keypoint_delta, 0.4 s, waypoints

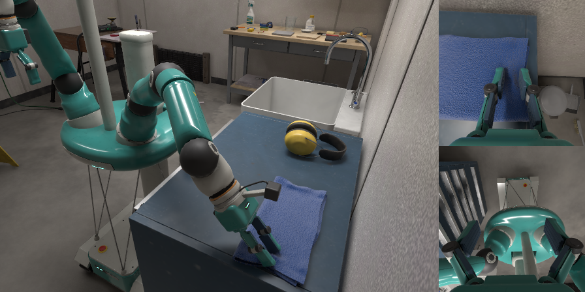R -528 263 739, 0 100 0, -89 0 46, 96. L 107 466 355, 59 74 -31, -46 0 -89, 23. Camera 491, 1 53 85, 100 -2 0

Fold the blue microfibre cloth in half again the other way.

R500500500 L504502506506500511494501488
